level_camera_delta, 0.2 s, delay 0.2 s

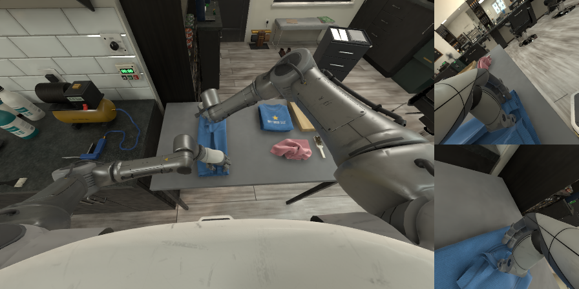R -58 643 594, 20 98 1, -53 10 84, 33, tips 15 26 134, 25 75 135, 7 75 135, -11 75 131. L 9 654 278, 13 99 1, -99 13 -5, 33, tips 15 -26 134, 25 -75 135, 6 -75 135, -11 -76 131. Base. Camera 683, 0 84 54, 100 0 0

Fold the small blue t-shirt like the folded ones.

R486501498500500507499t500499500i500501500m500500499r500500499 L492498499500500504499t500500500i500500500m500499499r500500500 B500500500
